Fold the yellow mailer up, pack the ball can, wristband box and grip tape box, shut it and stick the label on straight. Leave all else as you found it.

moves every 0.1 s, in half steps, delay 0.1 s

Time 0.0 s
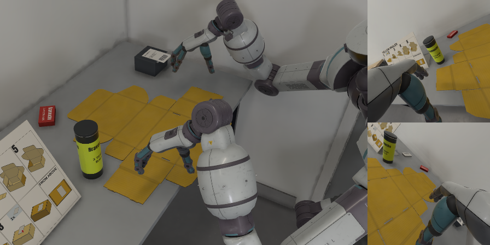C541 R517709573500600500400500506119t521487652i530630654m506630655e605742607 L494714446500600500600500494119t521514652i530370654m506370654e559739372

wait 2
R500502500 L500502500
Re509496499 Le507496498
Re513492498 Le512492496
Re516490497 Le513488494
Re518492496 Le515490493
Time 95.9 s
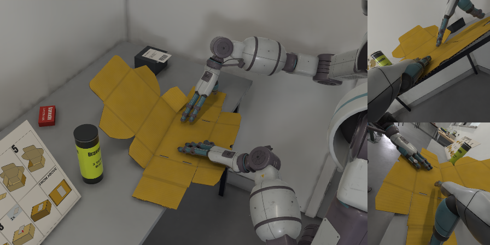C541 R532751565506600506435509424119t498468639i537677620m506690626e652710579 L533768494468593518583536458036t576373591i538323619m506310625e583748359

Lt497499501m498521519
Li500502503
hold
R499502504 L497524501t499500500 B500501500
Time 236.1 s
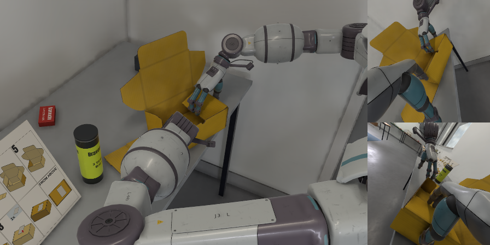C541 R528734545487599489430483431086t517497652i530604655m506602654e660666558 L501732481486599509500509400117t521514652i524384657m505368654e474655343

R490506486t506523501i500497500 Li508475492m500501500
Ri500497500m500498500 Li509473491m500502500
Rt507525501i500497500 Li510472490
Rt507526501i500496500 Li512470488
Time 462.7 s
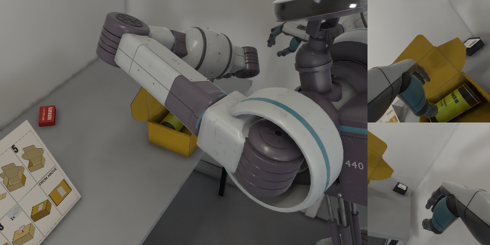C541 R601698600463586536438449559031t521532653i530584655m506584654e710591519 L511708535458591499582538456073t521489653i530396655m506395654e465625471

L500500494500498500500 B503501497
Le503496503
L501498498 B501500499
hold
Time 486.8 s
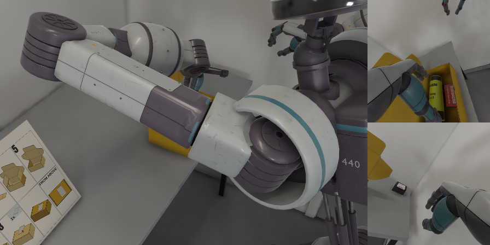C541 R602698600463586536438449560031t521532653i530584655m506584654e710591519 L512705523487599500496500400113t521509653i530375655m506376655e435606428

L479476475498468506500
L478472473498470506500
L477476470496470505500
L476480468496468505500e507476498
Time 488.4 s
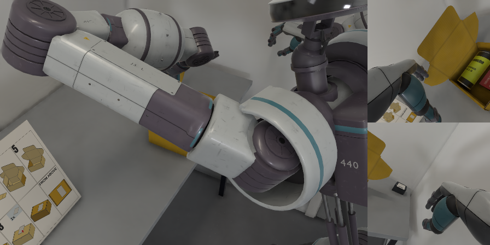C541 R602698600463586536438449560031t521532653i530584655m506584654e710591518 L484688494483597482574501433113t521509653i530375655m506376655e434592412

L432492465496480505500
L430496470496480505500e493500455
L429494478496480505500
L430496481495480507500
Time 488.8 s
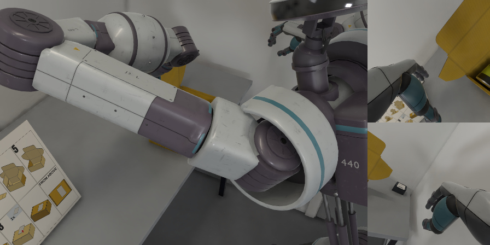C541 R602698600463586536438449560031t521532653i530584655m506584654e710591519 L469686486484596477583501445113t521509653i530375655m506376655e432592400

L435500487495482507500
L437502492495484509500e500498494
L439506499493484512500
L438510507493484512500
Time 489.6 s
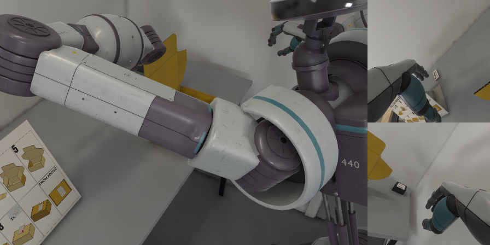C541 R602698600463586536438449560031t521532653i530584655m506584654e710590519 L440688484479591464594509467113t521509653i530375655m506376655e431594399

L429524515494484511500e501514532
L426526516494486511500
L428526516493486512500
L427528518493486512500e503520544
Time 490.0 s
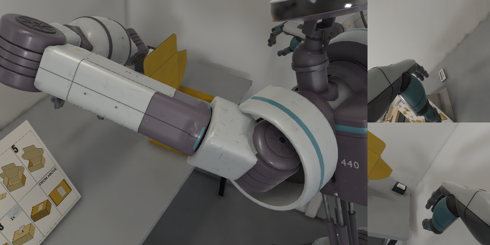C541 R602698600464586536438449560031t521532653i530584655m506584654e710590519 L425693486478587457597514478113t521509653i530375655m506376655e431597406

L430528517493486512500
L429528515493486512500
L430530511494486511500
L431526507492486510500e505524538
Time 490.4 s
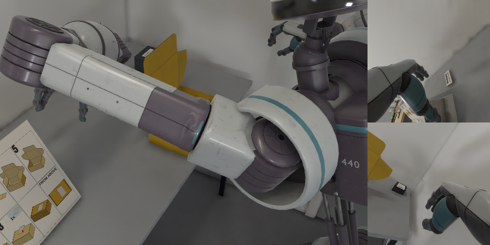C541 R602698600463586536438449560031t521532653i530584655m506584654e710590519 L409699489476583449597521489113t521509653i530375655m506376655e431602415

L430526504492486510500
L428526504492488510500
L427532501493488508500
L424534498493488508500e505538534
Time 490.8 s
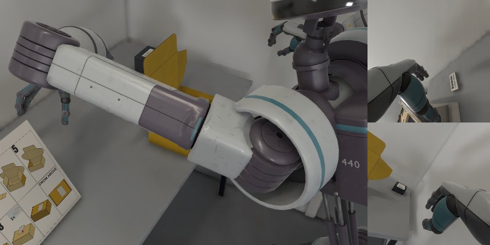C541 R602698600464586536438449560031t521532653i530584655m506584654e710590519 L394704490477578442596527498113t521509653i530375655m506376655e432609423

L424538494493488508500
L427536490493488508500
L426538488493490508500
L424538487491490507500e501570520
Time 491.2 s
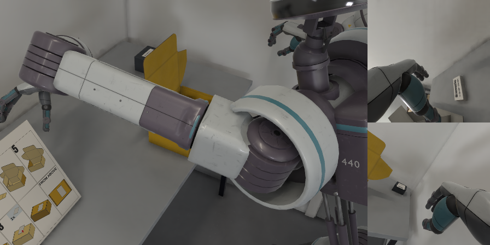C541 R602698600464586536438449560031t521532653i530584655m506584654e710590519 L378711489480573435595531506113t521509653i530375655m506376655e433618430

L423542485491488507500
L424548485493488508500e508586526
L423546489493490508500
L424548487491490507500e524604539
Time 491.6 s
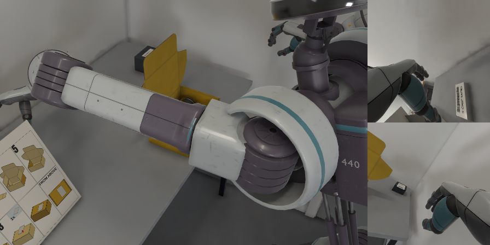C541 R602698600464586536438449560031t521532653i530584655m506584654e710590519 L362719486483568429592536513113t521509653i530375655m506376655e435634435

L443530492494494506500
L475518493498498506500
L494500498501502504500
hold
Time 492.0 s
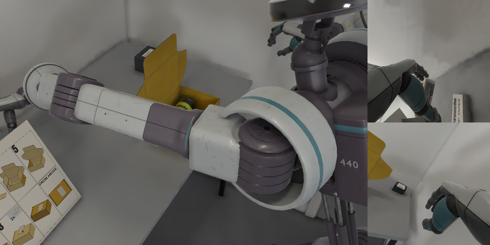C541 R602698600464586536438449560031t521532653i530584655m506584654e710590519 L350726483486564425590540518113t521509653i530375655m506376655e439650442

hold
hold
L497502501
L497502501
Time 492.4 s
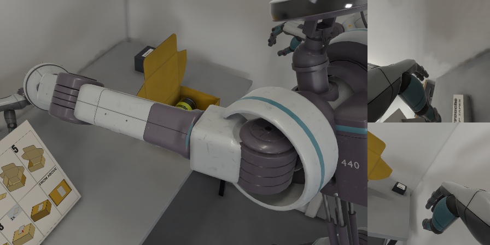C541 R602698600463586536438449560031t521532653i530584655m506584654e710591519 L351726483485564425590541517113t521509653i530375655m506376655e439649442

hold
hold
L500504500
L494520494
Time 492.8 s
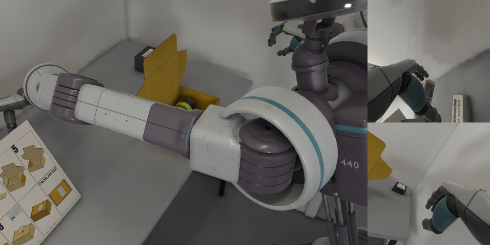C541 R602698600463586536438449560031t521532653i530584655m506584654e710591519 L350726483485564425590541517113t521509653i530375655m506376655e439650442

L490538488
L488546485
L488542487
L492526493
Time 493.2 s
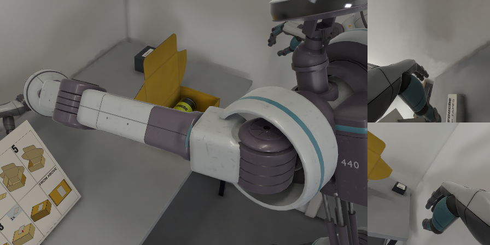C541 R602698600463586536438449560031t521532653i530584655m506584654e710591519 L348733481485564425590540517113t521509653i530375655m506376655e440655442

hold
hold
hold
hold
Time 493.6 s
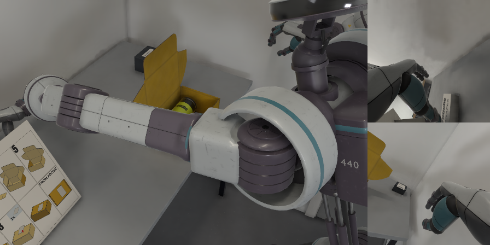C541 R602698600463586536438449560031t521532653i530584655m506584654e710590519 L347736480485564425590541517113t521509653i530375655m506376655e441658443

hold
L501502498
L501506498
L498508499
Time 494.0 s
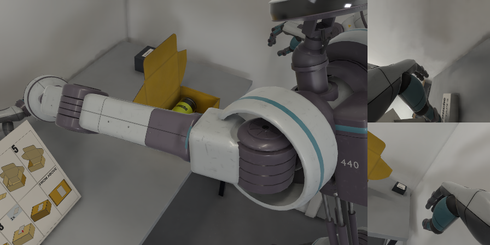C541 R602698600463586536438449560031t521532653i530584655m506584654e710591519 L347737480485564425590541517113t521509653i530375655m506376655e441658443

L498508499
L498508499e504516499
L499508497
L499510497
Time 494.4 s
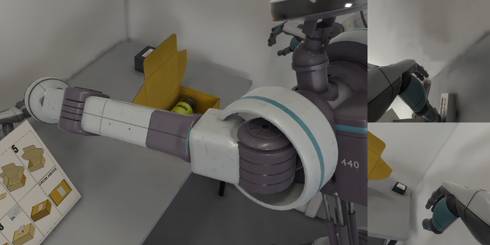C541 R602698600463586536438449560031t521532653i530584655m506584654e710590519 L347738480485565425590540517112t520508653i530375655m506376655e442661443

R500500500 L500500500
hold
Lt503501501
Lt501501500
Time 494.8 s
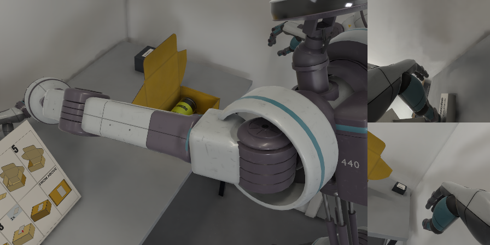C541 R602698600463586536438449560031t521532653i530584655m506584654e710590519 L347738480485565425590540517112t521508653i530375655m506376655e442661443

hold
Lt501500500
L501500498
hold
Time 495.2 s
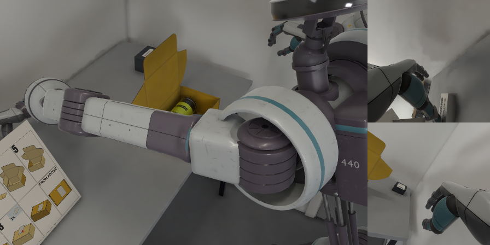C541 R602698600463586536438449560031t521532653i530584655m506584654e710590519 L347738480485565425590540517113t521509653i530375655m506376655e442661443

L500502500
L501502503
L506502506t502500499
L512502513
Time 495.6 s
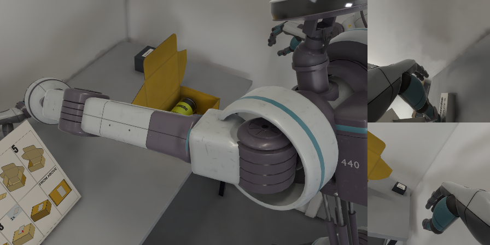C541 R602698600463586536438449560031t521532653i530584655m506584654e710590519 L348738480485565425590540517112t520508653i530375655m506376655e442661443

L518502519
L526502522t502503500
L533502525
L538502529t503503500
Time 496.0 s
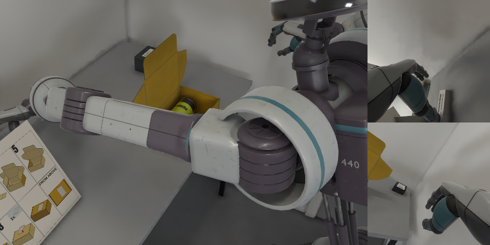C541 R602698600463586536438449560031t521532653i530584655m506584654e710590519 L352738484485564425590540517111t520507653i530375655m506376655e443661444

L542502530t503503500
L545500529t500501500
L547500528t499499500
L547502528
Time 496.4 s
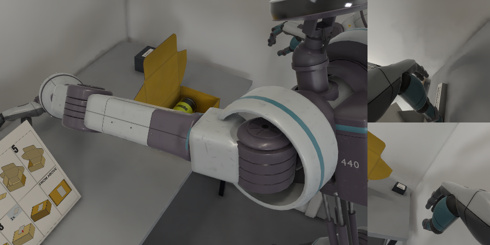C541 R602698600463586536438449560031t521532653i530584655m506584654e710590519 L361739490484565425590541516114t523510653i530375655m506376655e443660446

L547502528t499499500
L548502526
L547502523
L545502523
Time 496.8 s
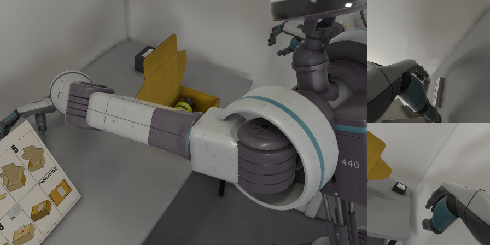C541 R602698600463586536438449560031t521532653i530584655m506584654e710590519 L372739496484565425590541516113t522509653i530375655m506376655e445660448

L543504522
L542504519
L534502517
L518500509
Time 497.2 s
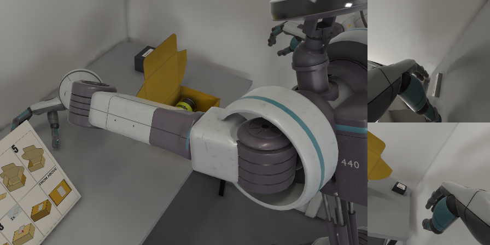C541 R602698600463586536438449560031t521532653i530584655m506584654e710590519 L381740500484565425590541516113t522509653i530375655m506376655e446660449

hold
hold
hold
L497490490503494491500t500502500i500498500m500497500
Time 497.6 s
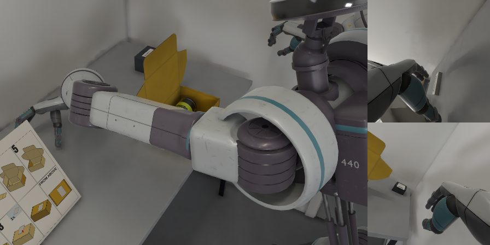C541 R602698600463586536438449560031t521532653i530584655m506584654e710590519 L382740501485564425590541517113t522509653i530375655m506376655e446660450

L494480481506490483500t500505499i500495499m500494500
L490476475509488480500t500507498i500493498m500492499
L492484474509488480500i500495498
L491490473507488481500
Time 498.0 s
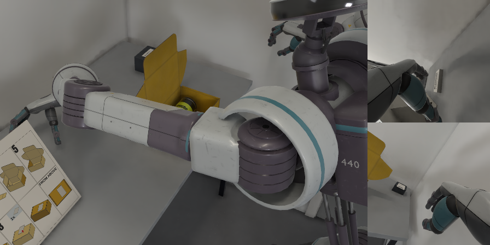C541 R602698600463586536438449560031t521532653i530584655m506584654e710590519 L381736497497569428592529525119t522514652i530369653m505369654e443657446

L491498473507488481500
L492508476507488481500
L492516476506490483500
L492526476508490484500e494506487
